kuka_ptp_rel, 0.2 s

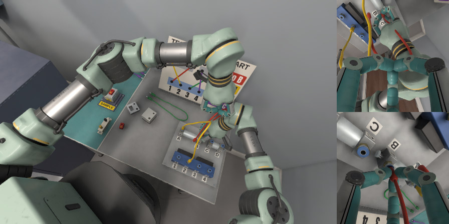R joints 83 17 -89 62 -111 102 68, 574 -77 85, -18 21 -96, -52 81 27, 8, tips 0 -11 144, 9 7 146, -11 8 146. L joints 98 8 -73 71 -121 110 48, 571 -60 318, 11 -32 -94, 95 32 0, 0, tips 0 8 133, 7 -1 133, -8 -5 134. Torso joints 381. Base. Camera 244 -63 765, 40 25 -88, 66 -75 9

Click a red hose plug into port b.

R: PTP_REL {A1 -0.29, A2 -0.07, A3 -0.01, A4 -0.10, A5 -0.06, A6 -0.28, A7 0.06}
R: GRIP(0.0)
R: SET_index({index_x 0.5, index_y -1.5, index_z -0.4})
L: GRIP(0.0)
